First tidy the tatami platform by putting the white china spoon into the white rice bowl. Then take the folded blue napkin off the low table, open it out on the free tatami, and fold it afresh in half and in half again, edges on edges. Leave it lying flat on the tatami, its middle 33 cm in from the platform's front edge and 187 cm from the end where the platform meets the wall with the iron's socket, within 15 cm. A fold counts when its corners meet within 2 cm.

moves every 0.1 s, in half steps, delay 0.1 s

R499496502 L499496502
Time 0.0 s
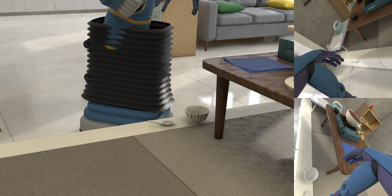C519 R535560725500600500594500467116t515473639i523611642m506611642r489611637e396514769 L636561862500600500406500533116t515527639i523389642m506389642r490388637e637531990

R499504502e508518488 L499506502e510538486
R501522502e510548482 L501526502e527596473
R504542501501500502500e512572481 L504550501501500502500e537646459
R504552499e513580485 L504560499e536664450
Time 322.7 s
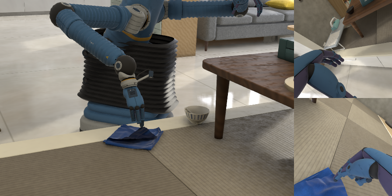C519 R498660651516598514520510403000t516536643i515545642m506537575r491535559e403570754 L636580862500600500406500533116t515527639i523389642m506389642r490388637e649585973

R483456570489496495500e450474548
R480464573489496495500e451474550
R476474574487496494500e451478552
R473492575489496495500r500499501e453486553
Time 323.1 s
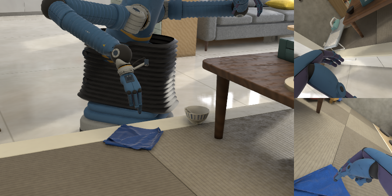C519 R495651665520598505523500403000t516536643i515546643m506537574r491535559e391563766 L636579862500600500406500533116t515527639i523389642m506389642r490388637e649585973

R471506575489494495500e455496551
R470520572491494495500t499504500i501495498m501499497r500499502e458506548
R470528566491494495500m500498498r500499502e459518544
R472536558493494496500t499504499r500499502e464528537
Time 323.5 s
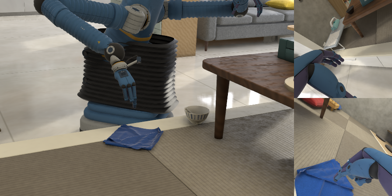C519 R489653680523597497526491404000t516536643i515546643m506537574r491534561e380561778 L636580862500600500406500533116t515527639i523389642m506389642r490388637e649586973

R472542550495494496500i501496498m500498499
R477548541495496496500t499504499r500500501
R479550533497496497500
R482552526497496497500
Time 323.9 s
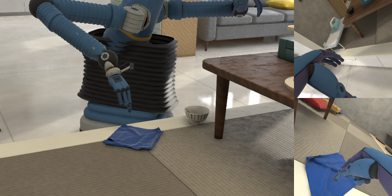C519 R484662690526596493529485406000t516536643i515547643m506536575r491533563e372568787 L636580862500600500406500533116t515527639i523389642m506389642r490388637e649586973

R483548522497496497500
R488536517t499502499
R492522512501498498500i500496498m500499499
hold
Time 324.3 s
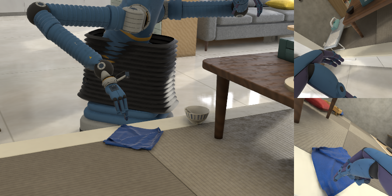C519 R480672695528596492531483407000t516536643i515547643m506536575r491533563e368576790 L636580862500600500406500533116t515527639i523389642m506389642r490388637e649586973

hold
hold
hold
R501494496501504502500t499501499i500497499
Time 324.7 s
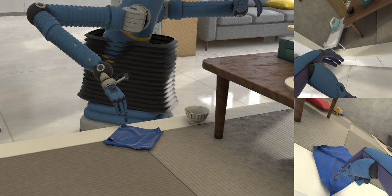C519 R480674695529595492532483407000t517536643i515548643m506536575r491533563e368577791 L636580862500600500406500533116t515527639i523389642m506389642r490388637e649586973

R505488489503510505500t499497499i500501499m499499501r500499502
R511482476506520508500t499489500i500509500m499500503r500498505e521510467
R516476467509528511500t499484500i500514500m499500504r500499506e532508451
R520474462512532514500i500513501m499500503r500499505e541500439
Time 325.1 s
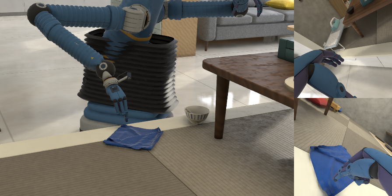C519 R481672693525597493525486404000t517535644i515550643m506536577r491532565e370577788 L636580862500600500406500533116t515527639i523389642m506389642r490388637e649586973

R522472461512532516500m499500503
R520476460512532516500t499494499m499499503
R520478460511532518500i500501500
R521480458511530518500
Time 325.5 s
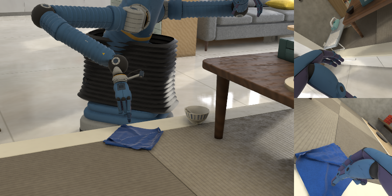C519 R485668684514599497503497400010t516524644i515563644m505535580r491531570e379576776 L636580862500600500406500533116t515527639i523389642m506389642r490388637e649586973

R522484456511530520500t499496500
R522488454511530520500m499500500e574514426
R524492455512528522500t499497500e581520426
R525494453512526522500
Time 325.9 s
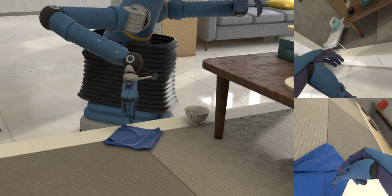C519 R488666675501600504481504402013t516521644i516563644m504534581r491531570e391577762 L636580862500600500406500533116t515527639i523389642m506389642r490388637e649586973

R523500451511526524500
R524502449513526525500
R524508449513524525500t499500501
R524512447513524527500
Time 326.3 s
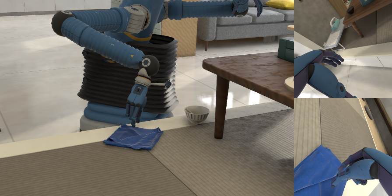C519 R493666666486598515461509408013t515520644i516564644m504534581r491531570e409581749 L636580862500600500406500533116t515527639i523389642m506389642r490388637e649586973

R524514447513522527500i500500499
R524516447515522527500
R524516447512522529500
R524518447512520529500
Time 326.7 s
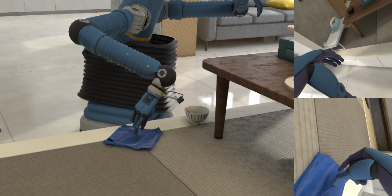C519 R497670655473592530445510417013t515521645i516564643m504534581r491531570e431588737 L636580862500600500406500533116t515527639i523389642m506389642r490388637e649586973

R522516448513520527500i500499501
R516512461509516519500
R509506476504508514500i500499500
R501498490
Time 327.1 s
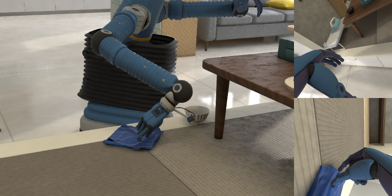C519 R501673646463582543432507427014t515520645i516564644m504534581r491531570e455597730 L637580862500600500406500533116t515527639i523389642m506389642r490388637e649586973

R501496498499500502500
hold
hold
hold
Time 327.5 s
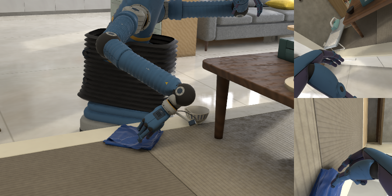C519 R502674644461581544431505428013t515520645i517564643m504534581r491531570e459599730 L636580862500600500405500533116t515527639i523389642m506389642r490388637e649586973

R499494502
hold
R498492501
hold
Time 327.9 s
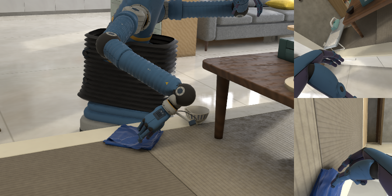C519 R502674644461581544431505428013t515520645i517564643m504534581r491531570e459599730 L636580862500600500406500533116t515527639i523389642m506389642r490388637e649586973

hold
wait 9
R503498505499498502500
R506502508499494504500
R512506516500488506500
